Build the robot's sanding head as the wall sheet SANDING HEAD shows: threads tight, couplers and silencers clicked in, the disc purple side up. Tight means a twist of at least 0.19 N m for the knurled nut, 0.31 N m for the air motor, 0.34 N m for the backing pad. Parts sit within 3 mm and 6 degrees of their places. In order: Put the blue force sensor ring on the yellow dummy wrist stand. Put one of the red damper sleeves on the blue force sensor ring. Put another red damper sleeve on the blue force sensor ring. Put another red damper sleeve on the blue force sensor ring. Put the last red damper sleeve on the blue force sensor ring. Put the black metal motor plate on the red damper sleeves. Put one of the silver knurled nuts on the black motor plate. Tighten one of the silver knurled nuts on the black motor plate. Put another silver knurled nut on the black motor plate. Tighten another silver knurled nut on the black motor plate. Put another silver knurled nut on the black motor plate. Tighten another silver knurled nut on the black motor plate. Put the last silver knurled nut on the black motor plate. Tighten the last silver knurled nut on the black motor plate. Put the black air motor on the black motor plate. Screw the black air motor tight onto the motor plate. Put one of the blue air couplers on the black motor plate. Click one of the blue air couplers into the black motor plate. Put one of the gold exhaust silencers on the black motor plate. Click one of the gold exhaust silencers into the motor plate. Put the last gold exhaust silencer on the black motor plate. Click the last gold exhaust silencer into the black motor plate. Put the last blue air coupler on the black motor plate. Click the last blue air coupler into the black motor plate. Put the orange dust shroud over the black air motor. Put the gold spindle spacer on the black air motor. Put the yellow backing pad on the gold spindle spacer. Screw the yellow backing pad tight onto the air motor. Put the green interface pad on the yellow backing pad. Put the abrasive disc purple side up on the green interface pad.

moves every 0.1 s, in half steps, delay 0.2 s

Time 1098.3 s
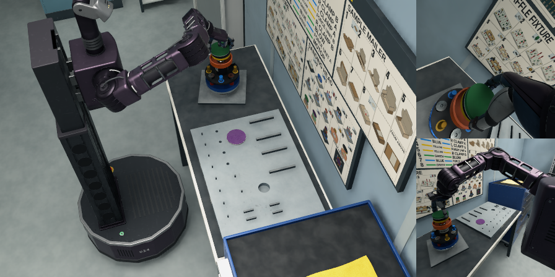C552 R491840630499600498596501529071t512499605i520583605m505583605r492535550l482535545e470776558

hold
R498500500500500498500
hold
R500502500
R502504500498500498500
hold
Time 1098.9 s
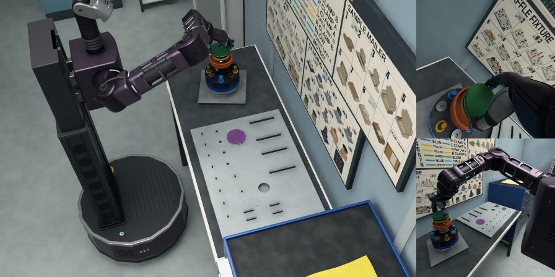C552 R491840630500600498596500529071t512499605i520583605m505583605r492535550l482535545e471776558

R500504500
R498504500500500498500
R498504500
R498502502
hold
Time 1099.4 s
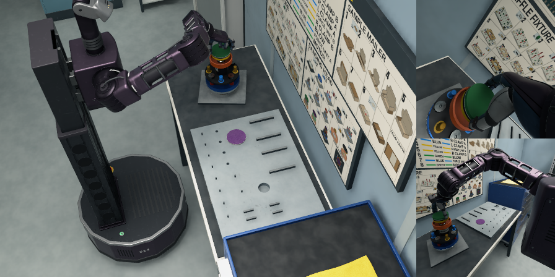C552 R492841629502600498596499529071t512499605i520583605m505583605r492535550l482535545e471777559

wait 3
R498500500
R498502500
hold
R498502502
R498502502
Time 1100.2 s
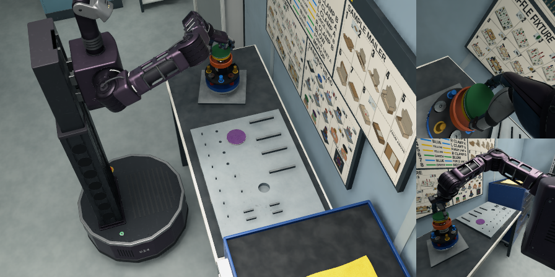C552 R492842629502600498596499529071t512499605i520583605m505583605r492535550l482535545e471777559

R498502502
hold
R498502500
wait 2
Rt500504500i500497500m500498500
Rt499500500i499500500m500499500
Rt500498500i500502500m500502500
Rt500496500i500503500m500504500
Rt500491499i500505499m500507500r500500501l500500501
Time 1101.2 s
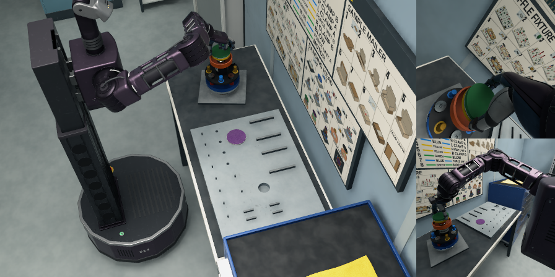C552 R492842629502600498596499529074t512498604i520584605m505584605r492535550l482535545e471777559

Rm500505500r500499503l500499503
Rt501496499r500499504
Rr500499504l500499503
Rr500500502
Rr500500502l500499502
